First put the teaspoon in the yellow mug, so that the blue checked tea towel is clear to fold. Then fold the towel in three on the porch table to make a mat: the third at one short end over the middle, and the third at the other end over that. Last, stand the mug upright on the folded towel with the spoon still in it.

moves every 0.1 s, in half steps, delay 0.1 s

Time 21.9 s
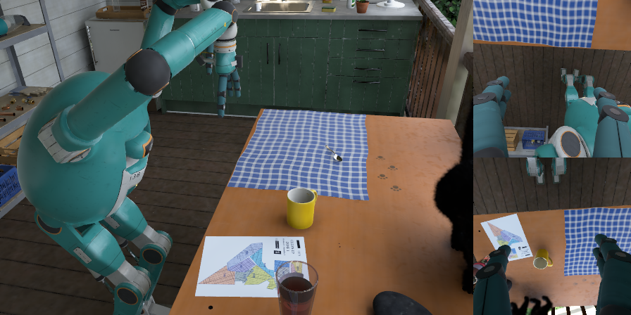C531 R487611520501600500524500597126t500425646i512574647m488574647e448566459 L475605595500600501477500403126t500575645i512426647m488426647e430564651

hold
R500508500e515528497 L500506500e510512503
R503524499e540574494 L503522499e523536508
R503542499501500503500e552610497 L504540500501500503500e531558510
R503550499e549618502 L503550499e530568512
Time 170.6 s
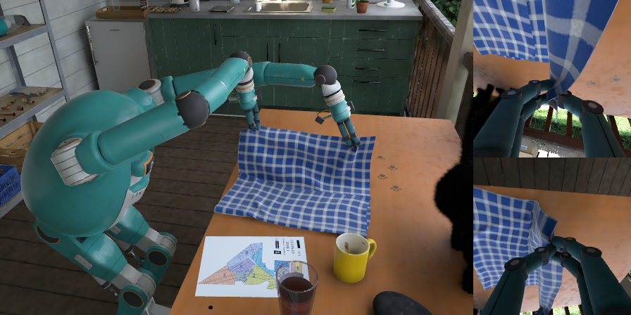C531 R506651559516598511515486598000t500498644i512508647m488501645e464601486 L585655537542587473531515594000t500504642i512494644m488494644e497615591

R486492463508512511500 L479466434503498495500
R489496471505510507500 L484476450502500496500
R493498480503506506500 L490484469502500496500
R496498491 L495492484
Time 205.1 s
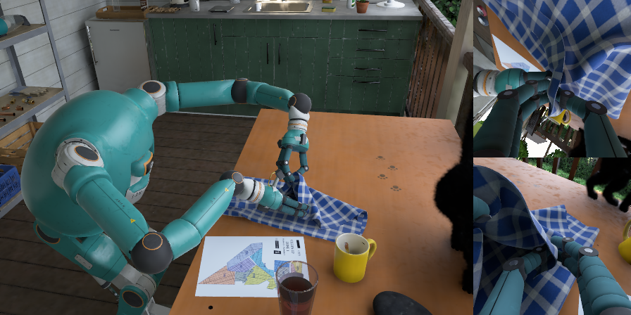C531 R539681488585551515533471410000t500494646i512506648m488504647e443651421 L532670510484574435583546532000t500507641i512490644m488493644e497636607

R527470480461460508500 L502506496501488510500
R527474485459458507500 L502508496500488512500
R526478489460458506500 L503508495500488512500
R528480490460460503500 L504508493500488512500
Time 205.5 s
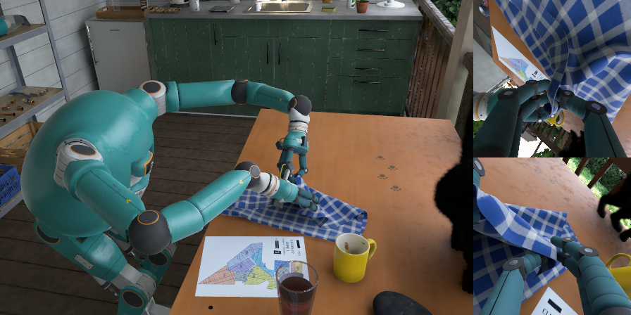C531 R544675484575562522559451436000t500494645i512506648m488504647e446637421 L533672509484574434576552539000t500507641i512490644m488493644e497636607

R528484495459460500500 L507506492503488511500
R527486497460458498500e520466522 L508506493503488511500t500480488
R528488499461458497500e521470525 L509506491503486511500
R529486502462458495500 L510508490505486512500
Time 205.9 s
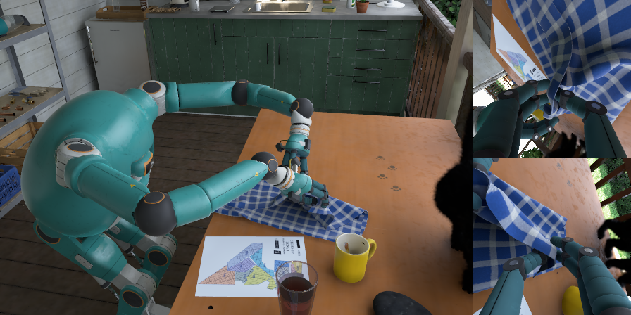C531 R550672482568569524573437474000t500494645i512505648m488504647e451630426 L534673508484573434567557547000t500506641i512490644m488493644e498637604

R528488504460458494500 L512508491506488510500
R529488502460460494500 L512506491506488510500
R527488505458460493500 L512504491506488510500
R528490506459460491500 L514504492505486512500
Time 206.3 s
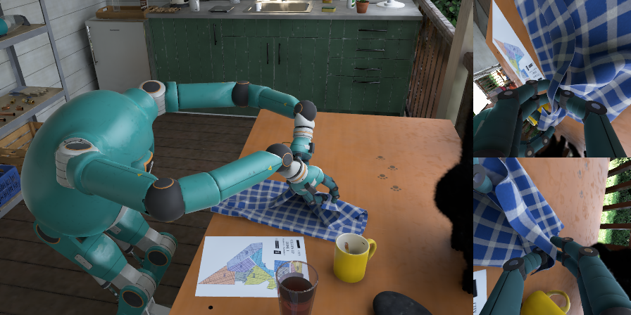C531 R557670483564573523572432516000t500495645i512505648m488504647e456627433 L537674505484575436557560556000t500506641i512490644m488493644e498636599

R529490505459460491500 L515504490503486511500
R528492504459462491500 L516506491504486509500
R525492505462464490500 L516504491506486510500
R520494504465466490500 L514504492506488510500
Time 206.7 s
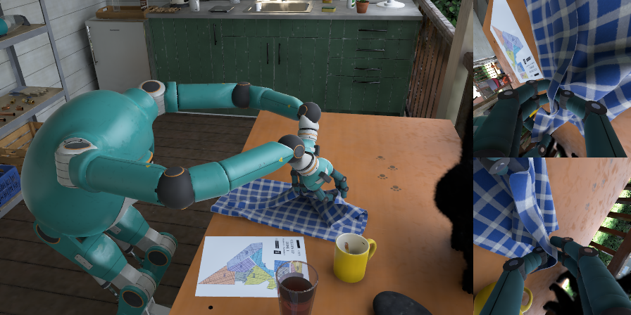C531 R563668484562576519557439555000t500495645i512505647m488504646e460626441 L540675504485576437546562563000t500506641i512490644m488493644e499635594

R517496502473474492500 L511504492504490509500
R512496502482484495500 L507504495502494505500
R506498501492492498500
L500500500500498500500
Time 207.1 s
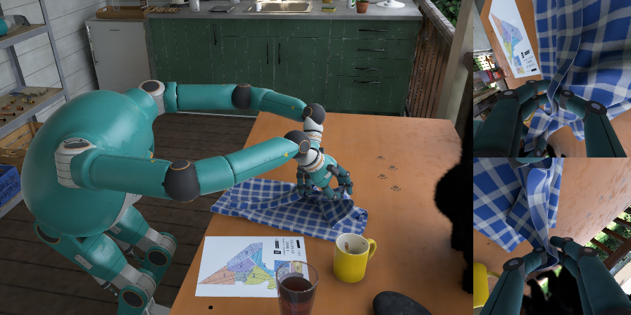C531 R566667485563576516544449574000t500495645i512505647m488504646e462625444 L542676502484576437539563567000t500506641i512491644m488493644e499635591

hold
hold
hold
hold
L496500498502500501500t500482490i500517492m500515493
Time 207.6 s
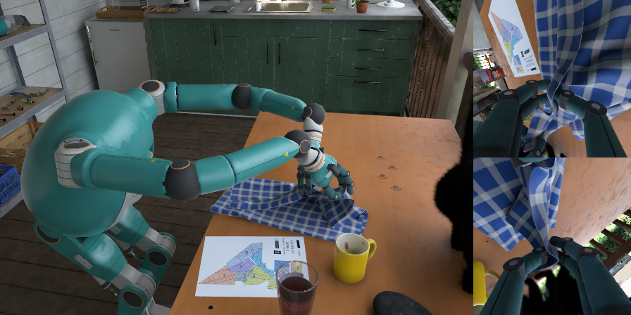C531 R566667484563576516544449574000t500495645i512505647m488504646e462625444 L542676502485576437538563568000t500506641i512491644m488493644e499635592

L495500497501498503500t500485492i500514494m500512495
L493502496501498503500t500486494i500513495m500511496
L492502498501498503500t500491496i500509496m500507497
L490502497501498503500t500503501i500499500m500497500
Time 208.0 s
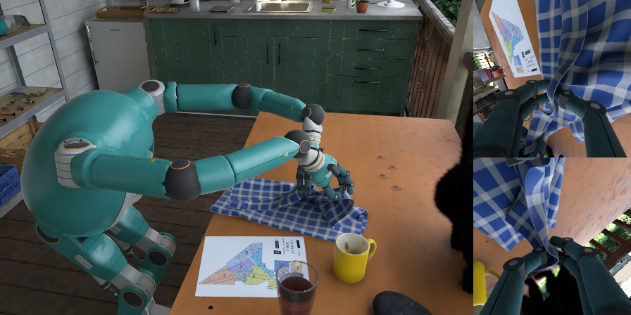C531 R566667485562576516544449574000t500495645i512505647m488504646e462625444 L541676501484577438536563569000t500506642i512491645m488492644e499635592

R501498498498500499500 L490504497502496505500t500512503i500492501m500490502
L488506498505496507500t500512503i500492502
L489506496506496510500t500514503i500489502m500488502
L489506496506496510500t500507501i500494501m500494501
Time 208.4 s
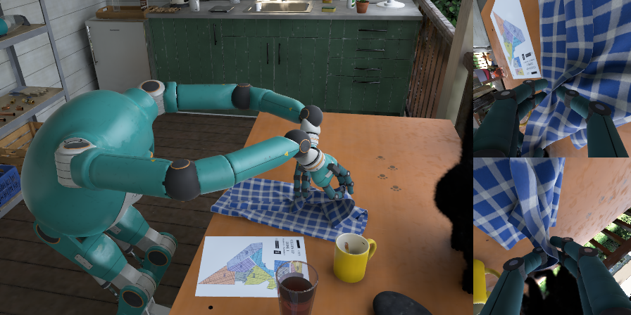C531 R566667484563576516543449574000t500495645i512505647m488504646e462625444 L539677501482578439531563571018t500518645i512483646m488483646e499635591

L486508497506496510500t500506500i500494500m500494500
L482508499506498510500t500503500i500496500
L478508502506500510500m500497500
L474510502506502510500t500501500i500498500
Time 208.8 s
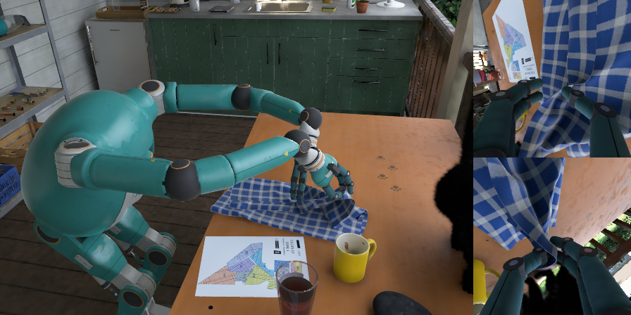C531 R566667484563576516543449574000t500495645i512505647m488504646e462625444 L535679501477579443525562575029t500524645i512477647m488477646e499635590

L470512504506502510500t500501500
L470512504507504508500
L477508504505504507500
L483506502
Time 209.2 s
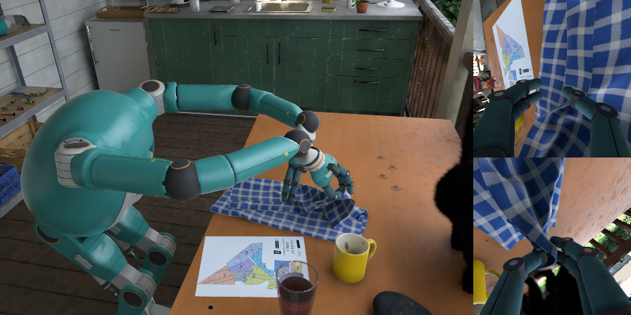C531 R566667484563576516543449574000t500495645i512505647m488504646e462625444 L529681501471579447523560577031t500525645i512476647m488477646e499636591

hold
L497502501502500501500
hold
hold
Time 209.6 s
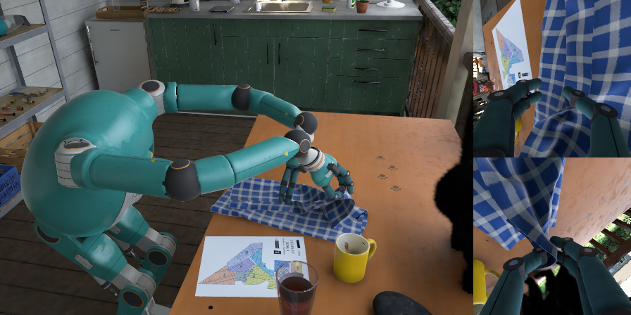C531 R566667484563576516543449574000t500495645i512505647m488504646e462625444 L527682502470580447522559577031t500525645i512476647m488477647e499636591

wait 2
R502496505500498500500 L498496504t500501500i500499500m500499500
R505488512498496499500e503488511 L495494509t500502500i500498500m500498500
R511478522495496497500 L494492515
R514470528493496496500 L491490520503500499500t500502500i500498500m500498500
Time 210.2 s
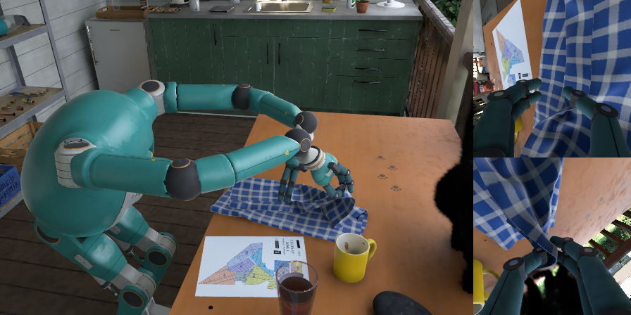C531 R567665486563576516542449575000t500495645i512505647m488504646e463623447 L527681503470580447522559577033t500526645i512475647m488476647e499635594

R515468531491494495500 L487488523
R516466534491494495500 L486490526502502501500t500502500i500498500m500498500
R517464536491494495500 L486494529503502504500
R517466536494494494500 L485498531503502504500t500502500i500498500m500497500
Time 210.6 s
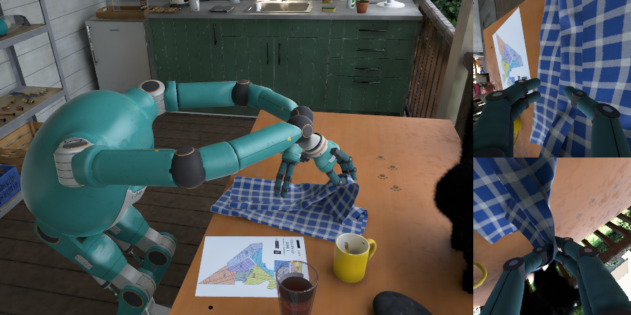C531 R570658493565575514537453580000t500495645i512505647m488504646e466620455 L524679508470580449523558578037t500528645i512473647m488474647e498634600

R516466538495494493500 L483500527504502502500m500498500
R516468538493494492500 L481504526504502502500t500502500i500498500m500498500
R513470539494494490500 L480506523504500502500
R510476535496494491500 L481508522t500502500i500498500m500498500
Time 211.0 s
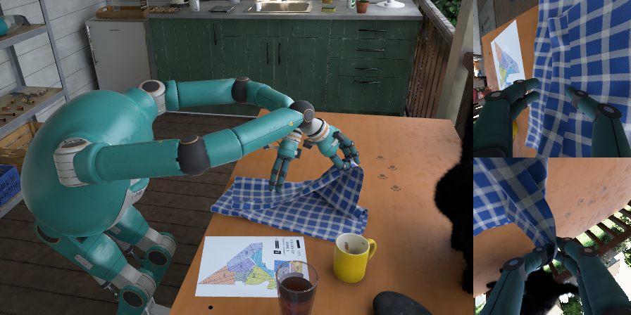C531 R574650501568572513531455584000t500495645i512505647m488504646e467617463 L520679514468581451523557579041t500530645i512472647m488471647e497633606

R509482525497496494500 L485508515502500501500t500501500
R506488517 L489506508m500499500
R502494508 L495502504
R499498502501500498500 L499500502
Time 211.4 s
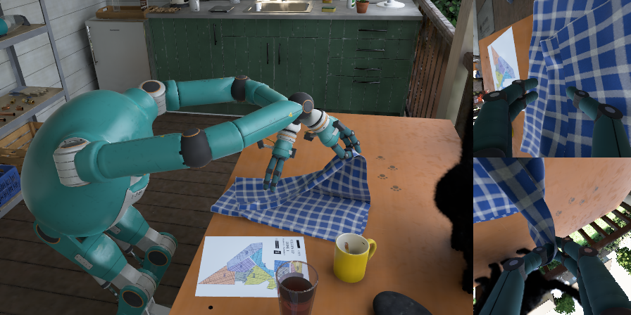C531 R576647506570570514527456585000t500495645i512505647m488504646e468617467 L517681517468581452522556580044t500531645i512470647m488470647e497634609

R500500500
hold
hold
hold
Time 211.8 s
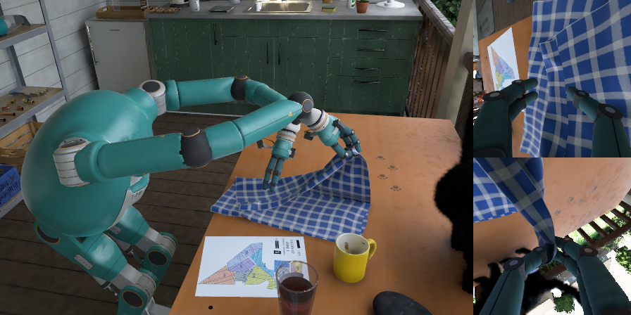C531 R576647506571569514527455585000t500495645i512505647m488504646e468617466 L517681517468581452522556580044t500531645i512470647m488470647e497634609

hold
hold
hold
hold
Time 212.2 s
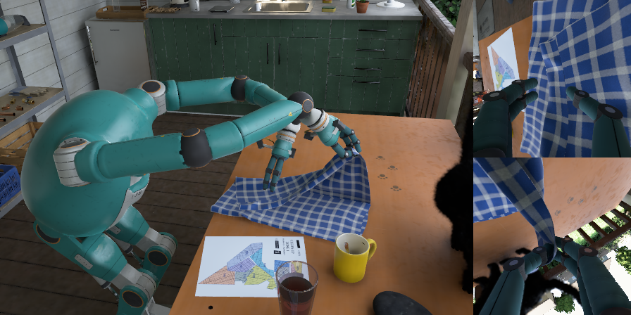C531 R576647506571569514527455585000t500495645i512505647m488504646e468617466 L517681517468581452522556580044t500531645i512470647m488470647e497634609

hold
hold
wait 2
L504498500498500495500
L510494503496498491500t500499500i500501500m500501500
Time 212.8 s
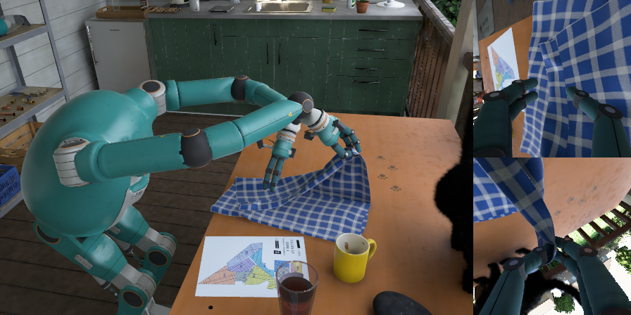C531 R576647506571569514527455585000t500495645i512505647m488504646e468617466 L518681517469582452523556580044t500531645i512470647m488470647e497633609

L516486504492496489500
L523482508488492484500
L529480509485490478500t500495499i500504499m500504499
L534476509482490474500t500498500i500503500m500503500
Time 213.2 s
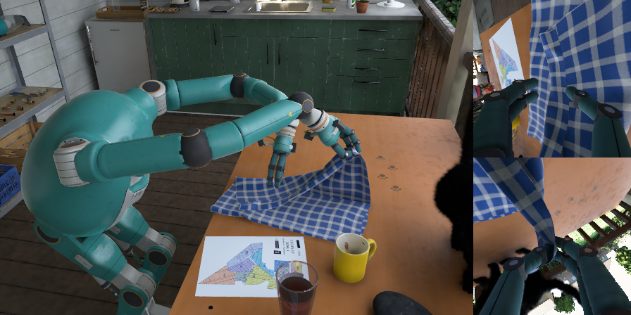C531 R576647506571569514527455585000t500495645i512505647m488504646e468617466 L523677518481580444526559576041t500529645i512471647m488471647e495632615

L536476509482490474500t500493498i500506499m500506499
L538476510480490473500t500499500i500501500m500501500
L539476508481490472500t500495499i500503499m500503499
L538478505481490472500t500502501i500499500m500499500
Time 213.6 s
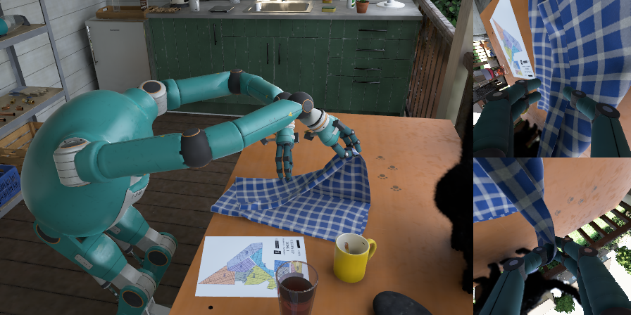C531 R576647506571569514527455585000t500495645i512505647m488504646e468617466 L531672520502574432533563570033t500525645i512475646m488475646e492632624

L538482501480488473500t500501501i500500501m500500501
L541484500479488475500i500499501m500499501e489502524
L541484500479490475500t500497500i500502500m500502500
L541484500480490473500t500500501i500501500m500501500
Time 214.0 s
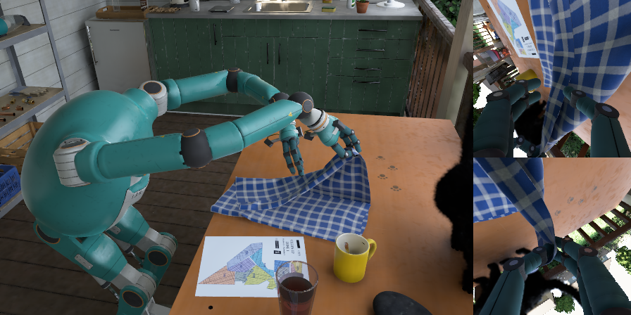C531 R576647506571569514527455585000t500495645i512505647m488504646e468617466 L541668520521561423541566563033t500525645i512475647m488475647e490633629

L535488499481492476500t500499500
L529490498486494481500t500501500
L522492498490494485500
L514496499493496492500
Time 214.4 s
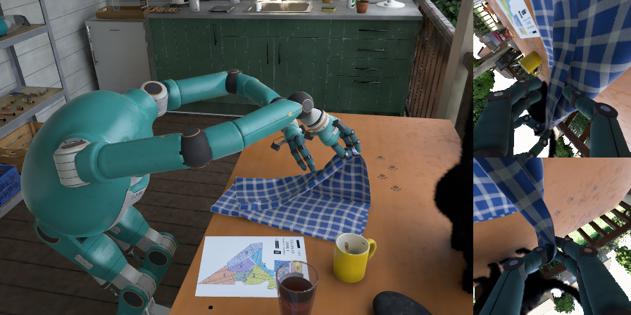C531 R576647506571569514527455585000t500495645i512505647m488504646e468617466 L548665519533548419548566558032t500525645i512476647m488476647e489635630

L506500501496498495500
hold
L500500500
hold
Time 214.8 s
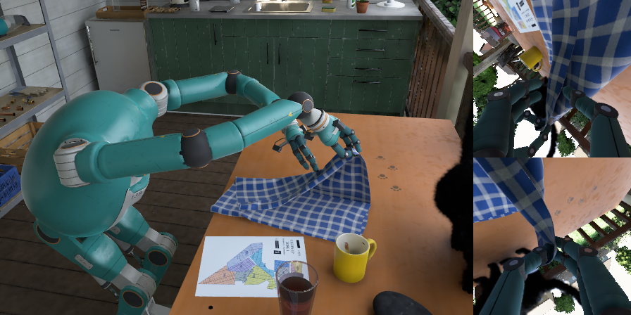C531 R576647506571569514527455585000t500495645i512505647m488504646e468617466 L549665519535545418549566557033t500525645i512476647m488476647e489635631

Lt500499500i500501500m500501500
L505500498
L509500496
L515500494499498497500
L520500493t500499500
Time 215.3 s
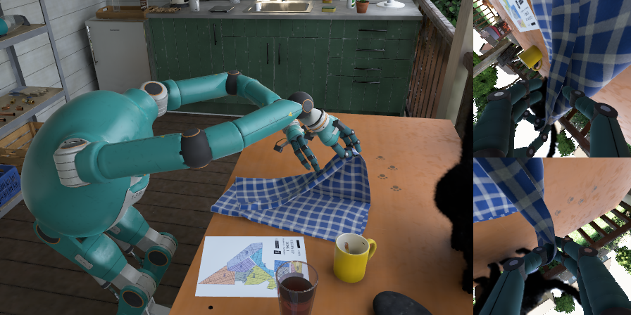C531 R576647506571569514527455585000t500495645i512505647m488504646e468617466 L551665518536545418549566557031t500524645i512476647m488476646e490636629

L520500488499498497500i500501500
L519500486
L512500479m500501500
L505502475
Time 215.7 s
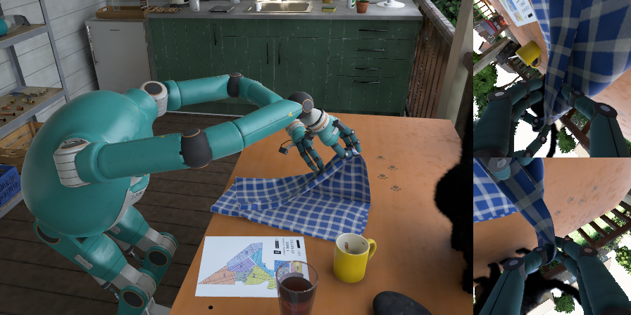C531 R576647506571569514527455585000t500495645i512505647m488504646e468617466 L554665515537544418549565558030t500524645i512477646m488477646e492637625

L500502475i500501500
L499502477m500501500
L497500480
L498500487
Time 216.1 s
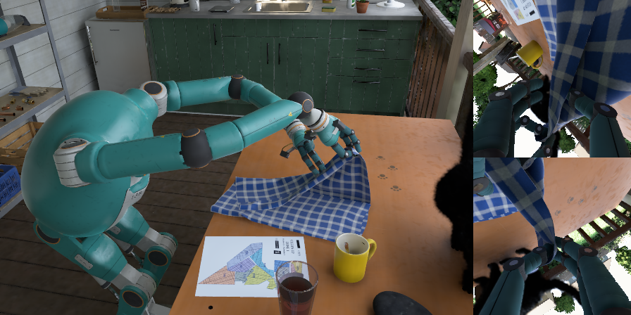C531 R576647506571569514527455585000t500495645i512505647m488504646e468617466 L554665510537544418549565558029t500524645i512478646m488478646e493637621

hold
hold
hold
L496504500t500498500i500501500m500501500
L491508500t500494498i500504499m500504499
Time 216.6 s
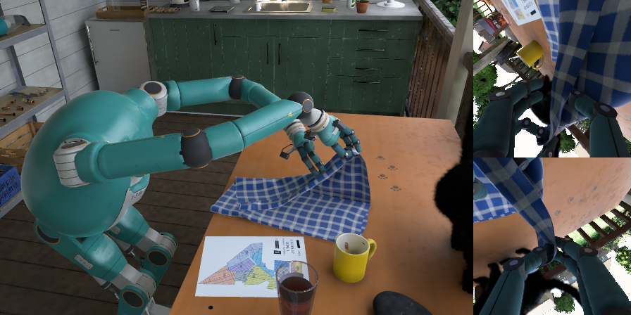C531 R576647506571569514527455585000t500495645i512505647m488504646e468617466 L554665509537544418549565558028t500523645i512478646m488478646e493637621

L485514499503502504500t500497499i500502499m500502499
L480520498503504506500t500491497i500507498m500507498
L476524498502504508500t500499500i500501500m500501500
L475526500503504511500t500493498i500506499m500506499
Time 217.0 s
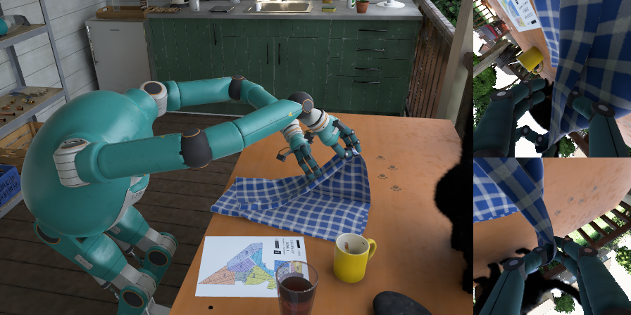C531 R576647506571569514527455585000t500495645i512505647m488504646e468617466 L550669509534547418548566558016t500516643i512483645m488483645e493638622

L475526500506504510500t500502501i500499501m500499501
L475526500508506511500t500495499i500504499m500504499
L474526502507506513500t500503502i500499501m500498501
L473524503507506513500t500504502i500498501m500498501
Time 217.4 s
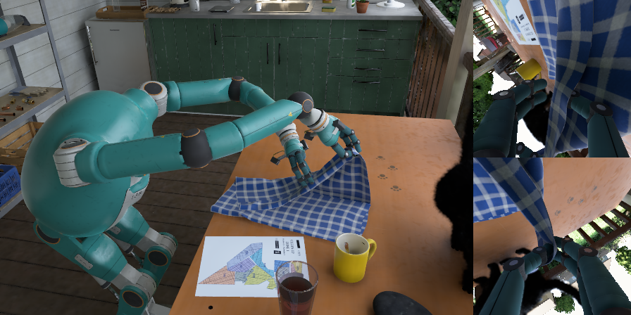C531 R576647506571569514527455585000t500495645i512505647m488504646e468617466 L544675509526553420544568559012t500514643i512485645m488485645e493639622

L473522503508506514500
L471520502510506515500
L470518502510506515500
L468518501510506515500
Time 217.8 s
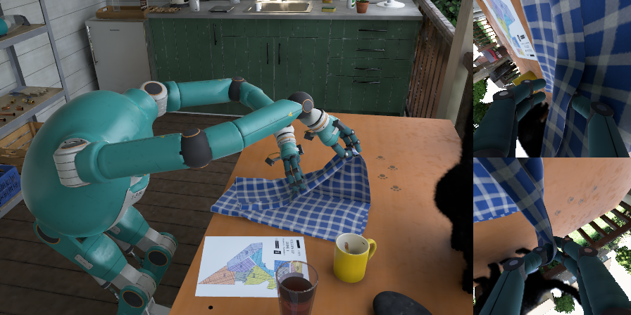C531 R576647506571569514527455585000t500495645i512505647m488504646e468617466 L537680510517561422540568562019t500519645i512483646m488482646e493639622

L469518499510506515500
L470516497509508516500
L468514496509508516500
L468512496508506514500
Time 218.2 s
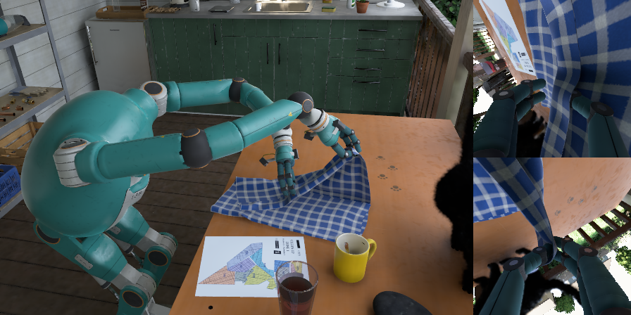C531 R576647506571569514527455585000t500495645i512505647m488504646e468617466 L530683510505568426535568565020t500519645i512482646m488482646e494640619

L468512496509506512500e504490489
L471510495508504511500
L478506495506504510500
L486506497
